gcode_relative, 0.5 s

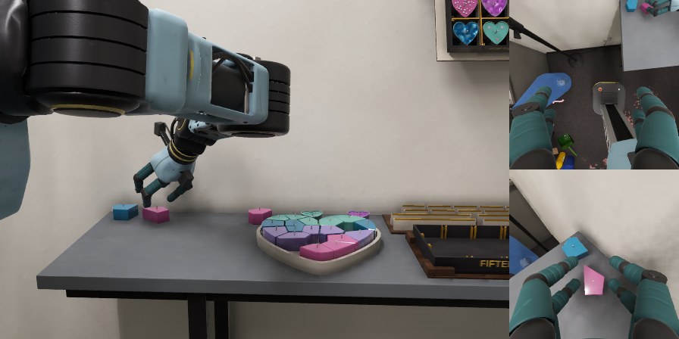R 674 -51 909, 42 57 -71, 81 -59 0, 42, tips 19 -29 131, 19 29 131, -19 28 131, -19 -28 131. L 322 201 1214, 20 0 -98, 0 -100 0, 112, tips 19 66 131, 19 -66 131, -19 -66 131, -19 66 131. Base. Camera -357 -456 1197, 96 18 -22, 19 -98 -1

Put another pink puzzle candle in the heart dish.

T1 G91 G1 X1.2 Y-0.4 Z-12.6 A0.0 B0.0 C0.0 S43.2
